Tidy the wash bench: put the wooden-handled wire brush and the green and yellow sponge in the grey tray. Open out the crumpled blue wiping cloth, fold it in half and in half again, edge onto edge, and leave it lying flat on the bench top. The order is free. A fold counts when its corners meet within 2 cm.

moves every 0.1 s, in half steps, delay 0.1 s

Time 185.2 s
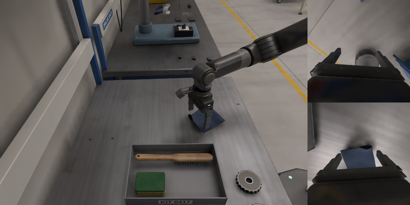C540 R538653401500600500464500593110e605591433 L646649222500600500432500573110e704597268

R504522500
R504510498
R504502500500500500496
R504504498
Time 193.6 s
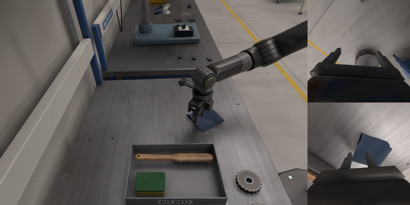C540 R538650398501600507564494576042e603592427 L646649222500600500432500573110e704597268

R500498504496536500500
R500498504496536502500
R500498504495534503500
R501500506495530503500
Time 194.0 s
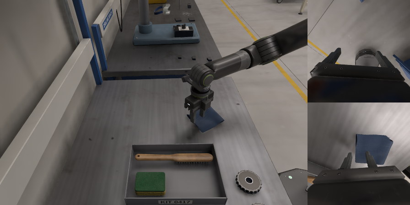C540 R537651399502600503583497556042e603591428 L646649222500600500432500573110e704597268

R501504506496526502500
R500518504498514501500
R501528502
R503526501
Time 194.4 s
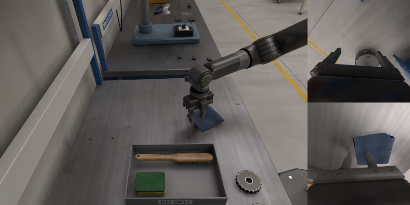C540 R537654400502600500591498542042e603591429 L646649223500600500432500573110e704597268

R503518501
R504508500
R505500502501500502493
R508500502
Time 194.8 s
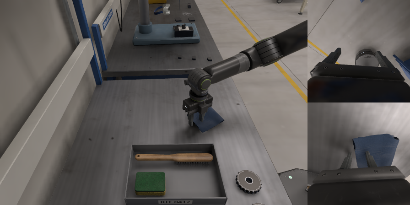C540 R537657400501600501590499543042e604592427 L646649222500600500432500573110e704597268

R509500504500500500486
R511500503
R511500503500500500483
R511500503
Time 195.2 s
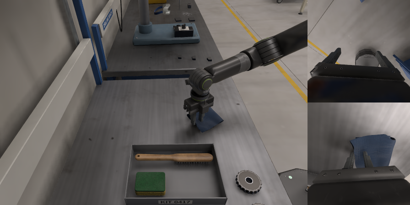C540 R538657401501600501590499543022e605593429 L646649222500600500432500573110e704597268

R511500503499500498493
R512500505501500497500
R512502505502500499495
R512500505502500499500
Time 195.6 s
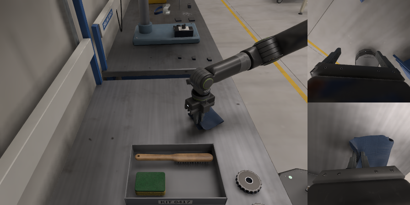C540 R539657402502600501591498542009e605593430 L646649222500600500432500573110e704597268

R512500505501500497495
R511502503501500497500
R510504501501500497500
hold
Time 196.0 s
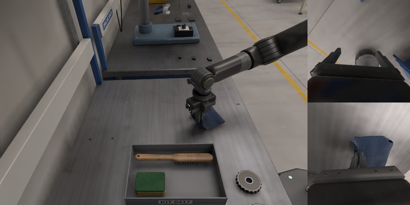C540 R540657402503600502590496543005e606593431 L646649222500600500432500573110e704597268

R505502502
hold
hold
R507490501
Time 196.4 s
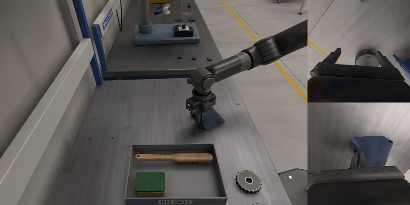C540 R541657402504600502590496542005e606593431 L646649222500600500432500573110e704597268

R508476502
R511470503500502500490
R512468505500504500500
R513468507500504500500
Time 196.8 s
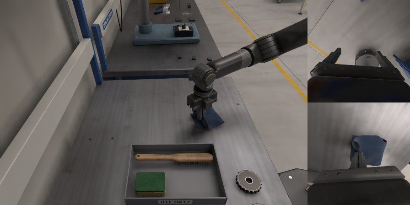C540 R542652403504600502591496541003e606592433 L646649223500600500432500573110e704597268

R512470509500506500500
R511480512500510500500
R508488514502510499500
R505492509500506500500
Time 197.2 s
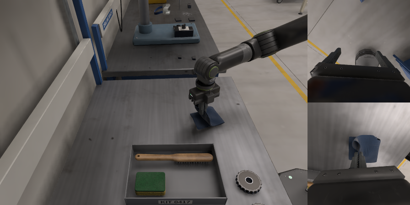C540 R544647405504600502593496536003e606589438 L646649222500600500432500573110e704597268

hold
R503498501500502500500
hold
hold
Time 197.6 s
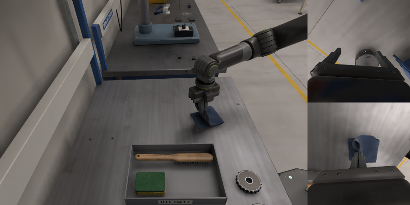C540 R543647406504600502594495534003e606589439 L646649222500600500432500573110e704597268

R502508499500504500500
R499520498500508500500
R496524497500508500500
R495522496500506500500
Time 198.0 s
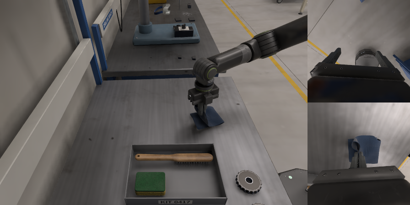C540 R543650405505600501595495530003e606590438 L646649222500600500432500573110e704597268

R494520497
R495518498
R495514498
R496516502
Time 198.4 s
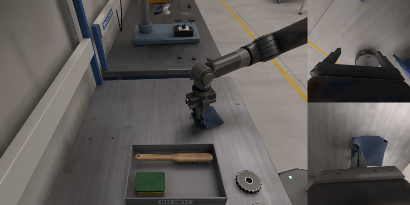C540 R541654405505600501596495529003e606591434 L647649222500600500432500573110e704597268

hold
R503504501
hold
hold
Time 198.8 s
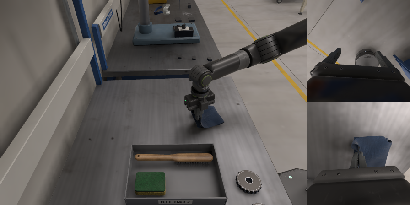C540 R540656405505600501596495529003e605592432 L646649222500600500432500573110e704597268

R502502499499500507510
R499504498498500513511
R497504499497502511500
R496504500496500509521
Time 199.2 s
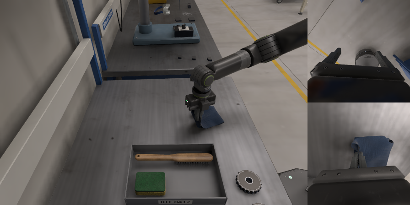C540 R539656404500600500596500529003e606592433 L646649222500600500432500573110e704597268

R495504498497500506500
R494500497500500504520
R494500497
R492500498500500500508
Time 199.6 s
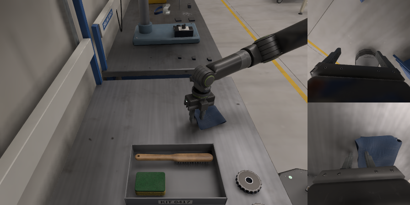C540 R537657404496600499596504529036e607592434 L646649222500600500432500573110e704597268

R491500496498500501500
R494500497
hold
hold
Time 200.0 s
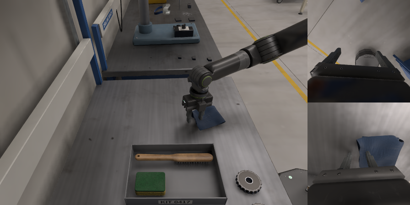C540 R535657403496600499596504529044e605592432 L646649222500600500432500573110e704597268

hold
R503488501501500502497
R503476505501500502497
R505478513501494497497
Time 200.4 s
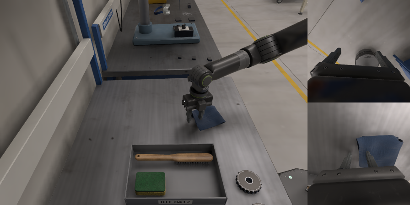C540 R535655403496600499596504529044e605592432 L646649222500600500432500573110e704597268

R508490519502490492500
R506502515501490493500
R505508509501494497500
R505514504502498499500
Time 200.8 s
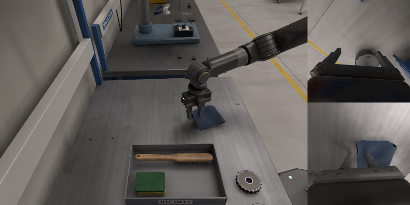C540 R536655407500600500594500535041e604590433 L646649222500600500432500573110e704597268

R504516503
R503508501
R504502500500500500495
R507502501
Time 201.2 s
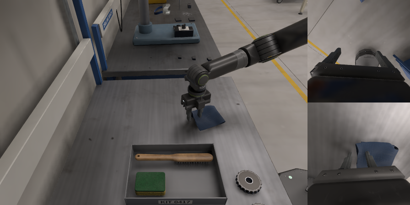C540 R536657407501600500594499535041e604591431 L647649222500600500432500573110e704597268

R508502502500500500489
R511502503
R513502502500500500483
R510502501
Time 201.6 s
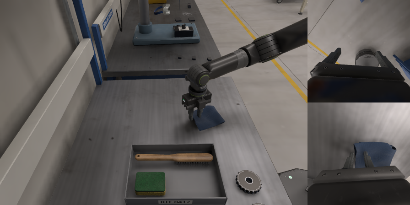C540 R537657407501600501594499535024e605591432 L646649222500600500432500573110e704597268

R510502501500500500494
R511502503
R511502503499500498495
R511502503
